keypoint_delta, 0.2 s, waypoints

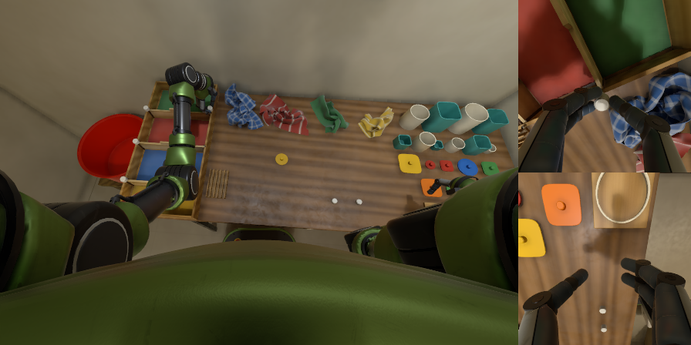R 609 710 170, 0 100 0, 2 0 -100, 45, tips 0 -32 146, 12 30 147, -12 30 147. L -214 734 589, -3 100 3, 56 -1 83, 12, tips 0 14 145, 12 -12 146, -12 -19 147. Base. Head 0 69. Camera 836, 0 93 36, 100 0 0

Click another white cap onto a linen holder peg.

R499500500501500505502500496t500500500i500500500m500500500 L499483501494499488508499508t500496499i500503499m500503499 E500500
